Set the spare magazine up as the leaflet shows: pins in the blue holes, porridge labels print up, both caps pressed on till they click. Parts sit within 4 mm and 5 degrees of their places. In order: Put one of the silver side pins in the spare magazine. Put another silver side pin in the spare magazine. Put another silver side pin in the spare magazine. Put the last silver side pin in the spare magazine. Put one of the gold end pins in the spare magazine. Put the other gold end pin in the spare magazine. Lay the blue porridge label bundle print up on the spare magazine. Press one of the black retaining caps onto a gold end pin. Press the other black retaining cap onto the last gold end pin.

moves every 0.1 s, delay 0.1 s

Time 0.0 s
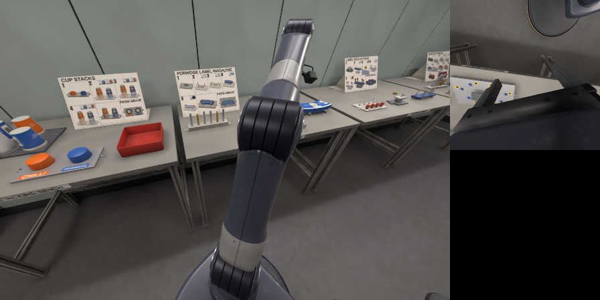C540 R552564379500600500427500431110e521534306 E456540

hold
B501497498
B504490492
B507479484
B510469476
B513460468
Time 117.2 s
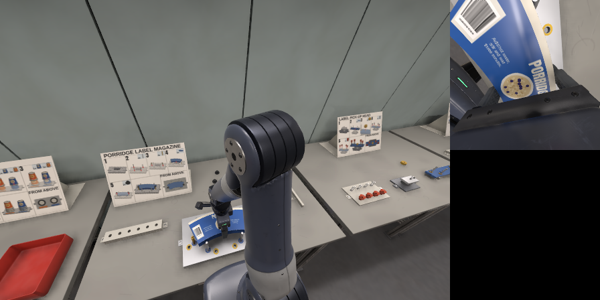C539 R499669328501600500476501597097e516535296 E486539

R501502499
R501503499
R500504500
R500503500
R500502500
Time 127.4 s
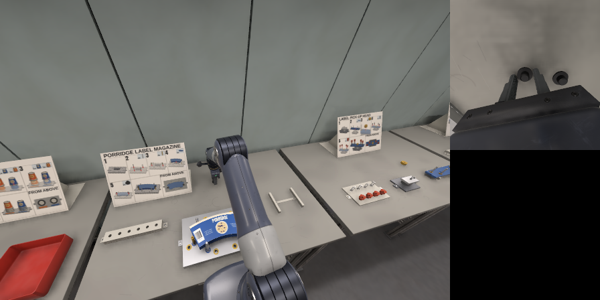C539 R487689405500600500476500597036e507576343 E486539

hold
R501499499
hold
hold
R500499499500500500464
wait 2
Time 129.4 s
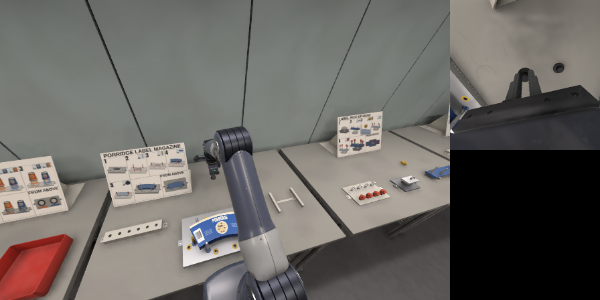C539 R485671397500600501476500597016e508562333 E486539

R494477458
R494476457
R493477457
R493479457
R492483456
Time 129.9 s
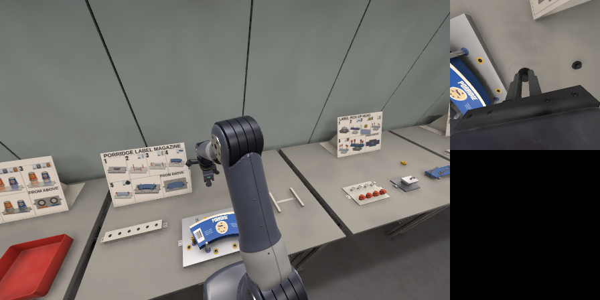C539 R480658375500600501476499597016e509546315 E486539

R492487454
R491491453
R491495452
R491498451
R492499453
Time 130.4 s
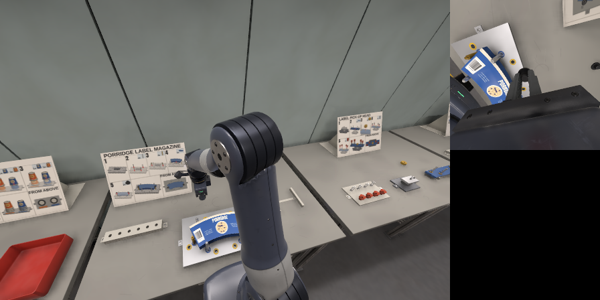C539 R475652350500600501476499597016e511537298 E486539

R492499454
R493500455
R494500460
R494500467
R495499473
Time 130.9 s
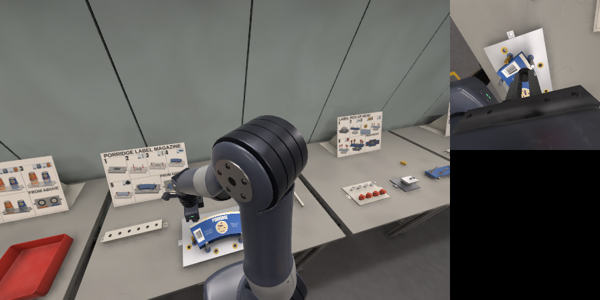C539 R471652326500600501476499597016e513532285 E486539

R497500479
R498500486
R498500491
R500500495
hold
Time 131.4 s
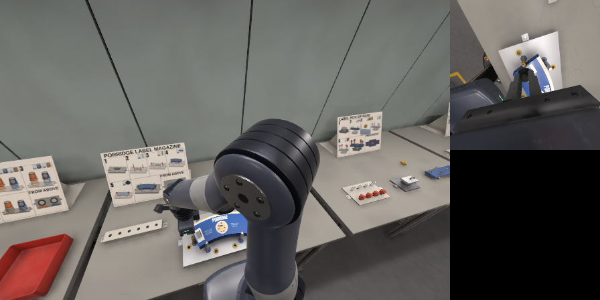C539 R468652315500600500476500597016e514531281 E486539

R501499499
R500499500
hold
hold
hold
R501502500
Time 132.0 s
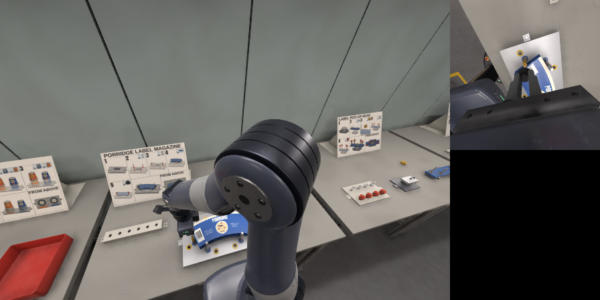C539 R468652315500600500476500597016e514531280 E486539

R501505500
R502509500
R502512500
R501515500
R501516499
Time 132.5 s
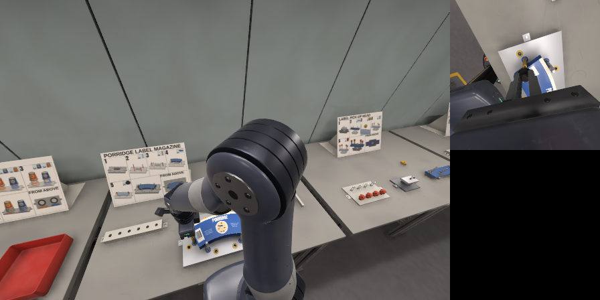C539 R469657315500600500476500597016e512532282 E486539

R502515499
R502513500
R502509500
R501505500
R501502500
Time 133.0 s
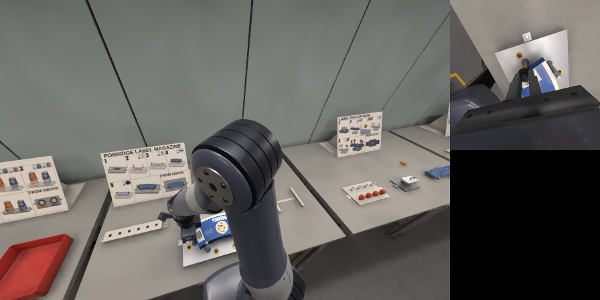C539 R469664315500600500476500597016e506534287 E486539

R501501500
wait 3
R501500500
R501501500
R501502500
R501504500
R501505500
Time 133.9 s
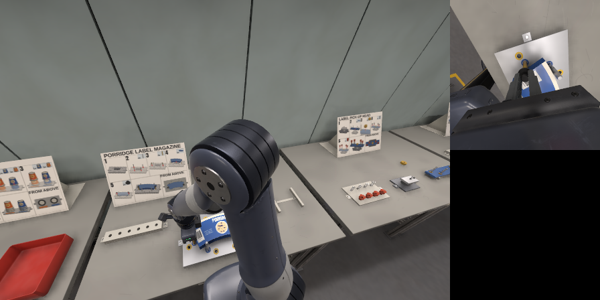C539 R469665315500600500476500597016e505535287 E486539

R501506500
R501504500
R501503500
R501504500
R502505500
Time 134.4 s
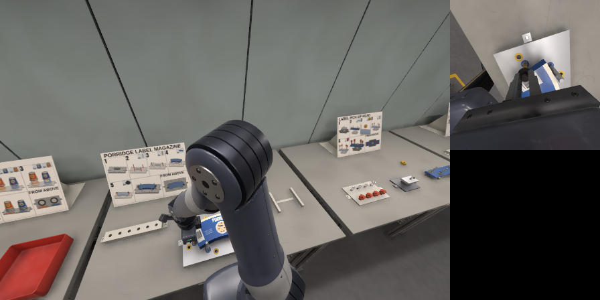C539 R469667315500600500476500597016e504536289 E486539

hold
R502506500
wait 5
R502508500
R502509500
R502511500
R502512499
R502513499
R503513499
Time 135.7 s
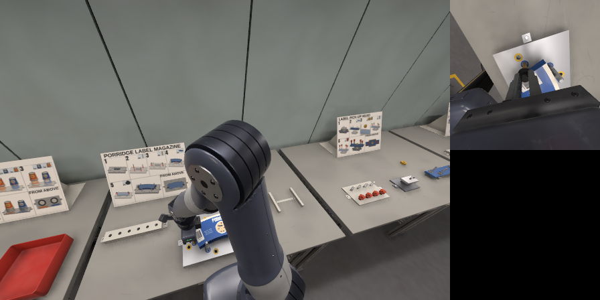C539 R468667315500600501476499597017e503536289 E486539

R503514499
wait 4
R502513500
R502512500
R502510500
R502507499
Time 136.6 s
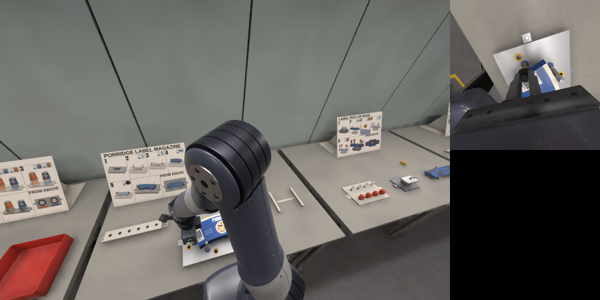C539 R468667315500600500476500597016e503536289 E486539

R502504499
R502501499
R502500500
R502498500
R502497500
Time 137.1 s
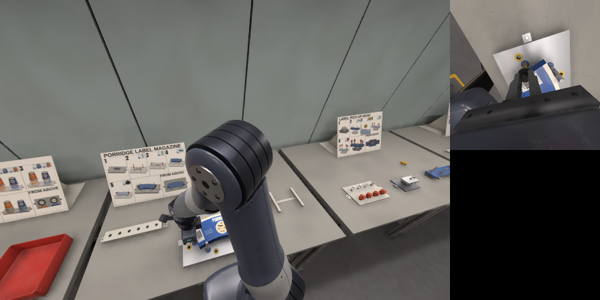C539 R469667315500600500476500597016e504536288 E486539

R502496499
R502496499
R502497500
R502498500
hold
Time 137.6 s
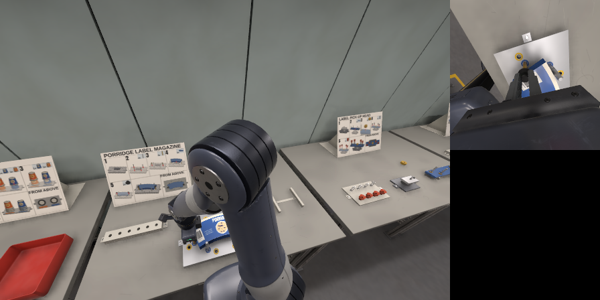C539 R469666315500600500476499597016e505535288 E486539

hold
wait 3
R502501499
R502502499
R502503499
R502504500
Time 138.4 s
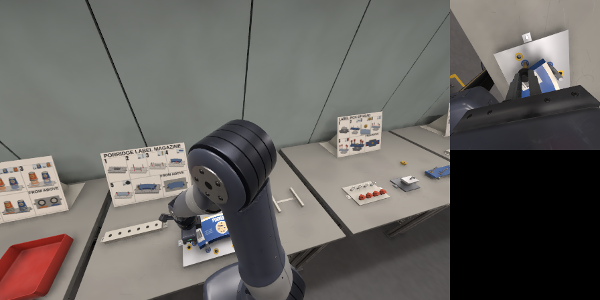C539 R469666315499600501476499597016e505535288 E486539

R502504500
R502504500
R502504500
R502505500
hold
R502506499
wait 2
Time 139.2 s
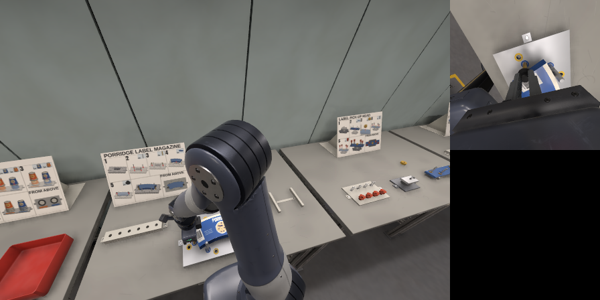C539 R469667315500600500476500597016e503536289 E486539

R502506500500500499524
hold
hold
hold
hold
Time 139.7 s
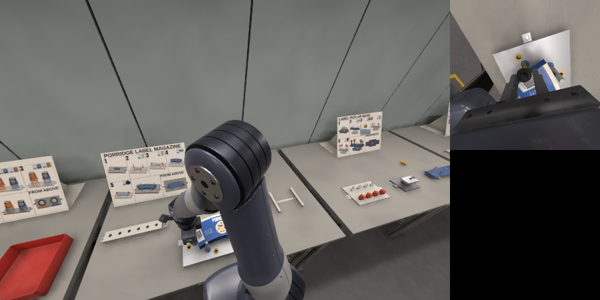C539 R469667315500600501476499597037e503536289 E486539

R502505499500500500500
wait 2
R502504499
R502502499
R502501499
R502498499
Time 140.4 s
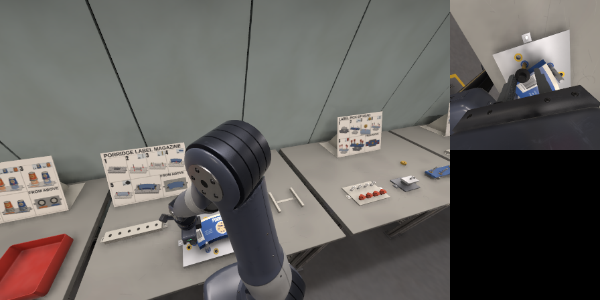C539 R469667315500600500476500597040e503536289 E486539

R502494499
R501489499
R500485500
R501484500
R501486500
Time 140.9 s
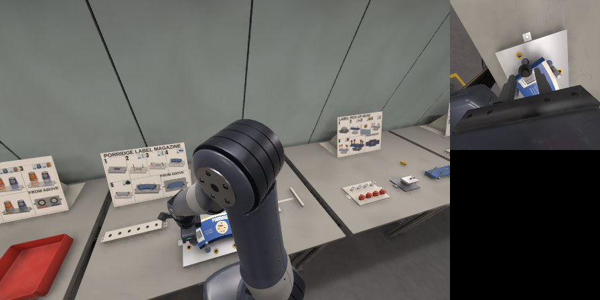C539 R469662315500600500476500597040e507534286 E486539

R501490500
R500494500
R500497500
hold
hold
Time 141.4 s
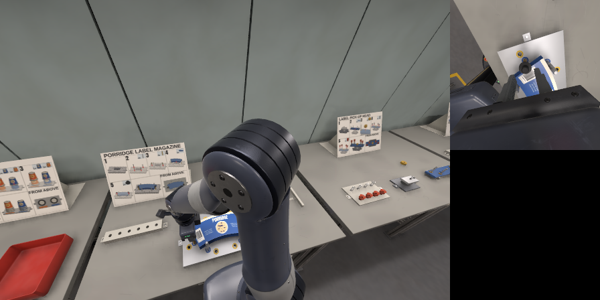C539 R469658315500600500476500597040e510533283 E486539

hold
R503500506
R504500514
R505500526
R507499535
R509499541
R509500544
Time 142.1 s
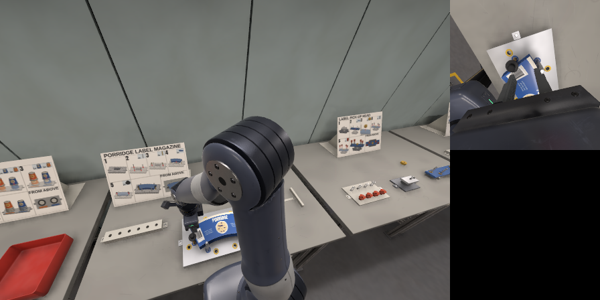C539 R471658325500600500476500597040e510534288 E486539

R508501545
R508501545
R509502545
R509504545
R509505543
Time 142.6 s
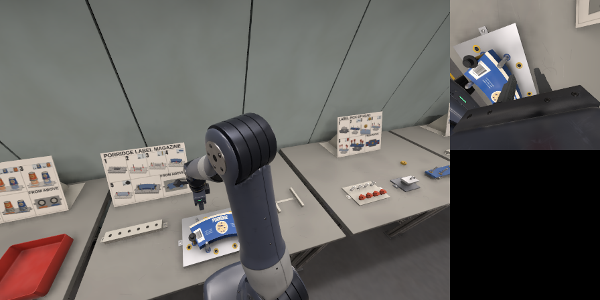C539 R475659349500600500476500597040e508539302 E486539

R509506543
R508507543
R508508544
R509507543
R510507543
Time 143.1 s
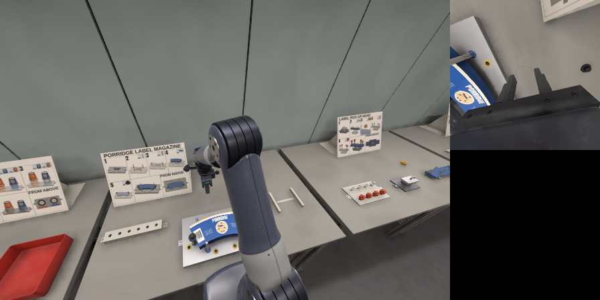C539 R480663373500600500476500597040e507547317 E486539

R509507544
R508507543
R509506544
R509506544
R509507543
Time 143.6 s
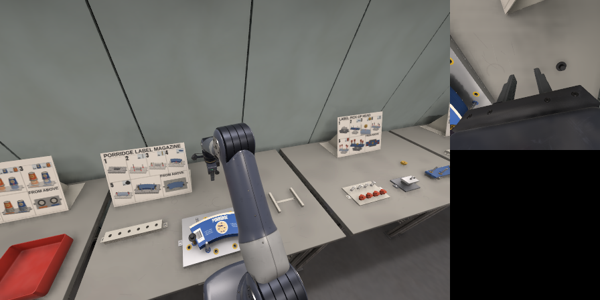C539 R484667397500600500476500597040e508560332 E486539

R508508542
R508510541
R508514538
R506522527
R504528514
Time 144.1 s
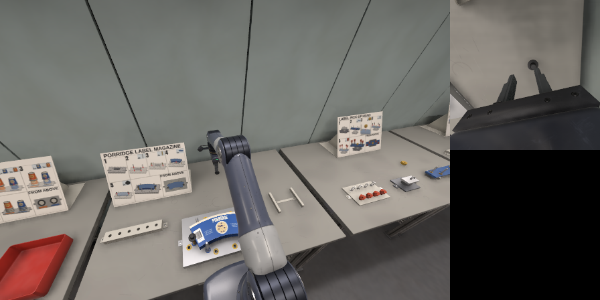C539 R489672420500600500476500597040e510579346 E486539

R502527505
R501522501
R500516499
R500512499
R500507499
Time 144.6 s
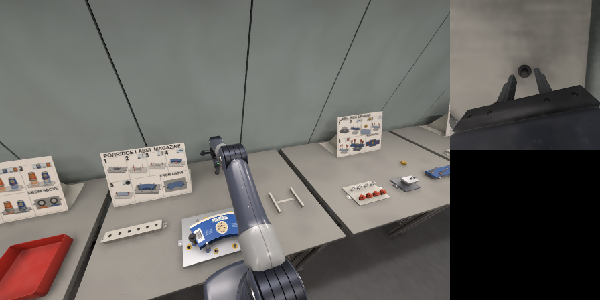C539 R490686424500600500476500597040e509590350 E486539

R501505499
R501503499
R501502499
hold
hold
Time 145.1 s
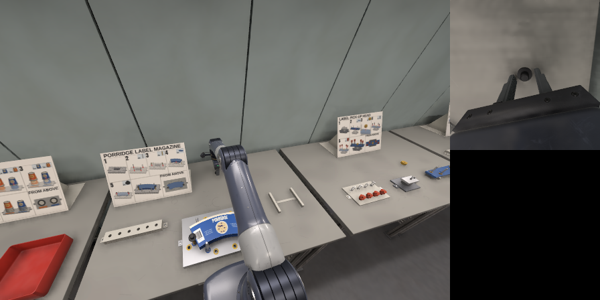C539 R489689424500600500476500597040e509592351 E486539

R500499499
hold
hold
hold
R501499499500500500460
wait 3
